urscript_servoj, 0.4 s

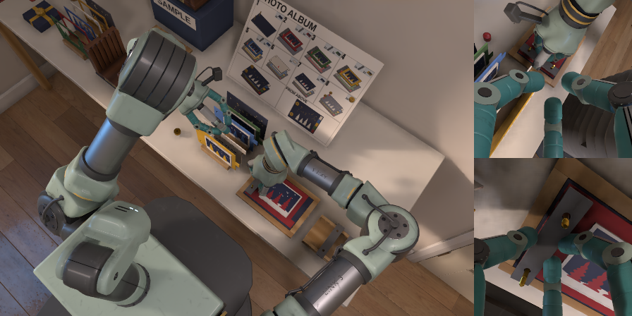R joints 94 16 -102 106 -113 85 -27, 435 13 834, 0 13 -99, 4 -99 -13, 20, tips 0 -24 147, 11 8 145, -15 8 144. L joints 146 -16 143 127 44 104 140, 408 139 1035, 17 -73 -67, -38 -67 63, 19, tips 0 18 147, 15 -9 147, -15 -9 147. Torso joints 279. Base. Camera 84 -161 1802, 33 26 -91, 65 -76 2
servoj([1.6427, 0.2823, -1.7728, 1.8503, -1.9808, 1.4799, -0.4769]) # right
rq_move(219) # right
set_thumb([0.000, -0.024, 0.147]) # right
set_index([0.011, 0.008, 0.145]) # right
set_middle([-0.015, 0.008, 0.144]) # right
servoj([2.5399, -0.2850, 2.4936, 2.2218, 0.7703, 1.8082, 2.4367]) # left
rq_move(220) # left
set_thumb([0.000, 0.018, 0.147]) # left
set_index([0.015, -0.009, 0.147]) # left
set_middle([-0.015, -0.009, 0.147]) # left
set_torso([0.279])
set_base([0.000, 0.000, 0.0000])

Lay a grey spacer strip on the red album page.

rq_move(216) # right
set_thumb([0.000, -0.026, 0.147]) # right
set_index([0.012, 0.008, 0.145]) # right
set_middle([-0.016, 0.009, 0.145]) # right
set_index([0.016, -0.009, 0.147]) # left
set_middle([-0.016, -0.009, 0.147]) # left
set_base([0.000, 0.000, 0.0003])
